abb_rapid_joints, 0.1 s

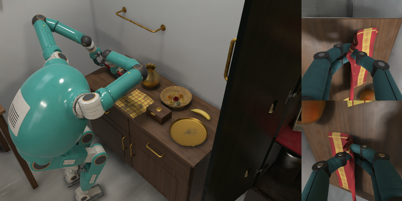R joints 131 20 -82 95 68 -87 -83, 492 154 77, 42 6 -91, -90 -13 -42, 0, tips 0 -7 145, 12 5 146, -12 4 146. L joints 83 122 -60 139 -107 51 66, 453 381 77, 42 5 -91, 90 13 42, 0, tips 0 5 146, 12 -6 147, -12 -6 147. Torso joints 219. Base. Camera -191 -1200 1213, 41 62 -67, 83 -56 -1
T_ROB_R: MoveAbsJ [131.1,19.8,-82.3,94.9,67.6,-86.8,-82.8], vmax, fine, tool0;
T_ROB_R: g_MoveTo 0.0;
T_ROB_R: Set_thumb [0.0,-7.0,144.7];
T_ROB_R: Set_index [11.5,5.0,146.1];
T_ROB_R: Set_middle [-11.5,4.1,145.9];
T_ROB_L: MoveAbsJ [82.6,121.7,-59.7,138.8,-107.4,51.2,65.8], vmax, fine, tool0;
T_ROB_L: g_MoveTo 0.0;
T_ROB_L: Set_thumb [0.0,5.4,145.7];
T_ROB_L: Set_index [11.5,-6.2,146.8];
T_ROB_L: Set_middle [-11.5,-6.2,146.9];
Set_torso [219.0];
Set_base [0.0,0.0,0.0];

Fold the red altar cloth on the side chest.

T_ROB_R: MoveAbsJ [130.1,19.4,-83.1,96.4,66.4,-86.8,-80.8], vmax, fine, tool0;
T_ROB_R: Set_thumb [0.0,7.9,137.2];
T_ROB_R: Set_index [11.5,-6.7,141.0];
T_ROB_R: Set_middle [-11.5,-6.7,140.9];
T_ROB_L: MoveAbsJ [81.2,122.0,-61.3,140.4,-111.2,49.5,68.6], vmax, fine, tool0;
T_ROB_L: Set_thumb [0.0,-11.1,136.8];
T_ROB_L: Set_index [11.5,7.1,141.0];
T_ROB_L: Set_middle [-11.5,6.9,140.6];
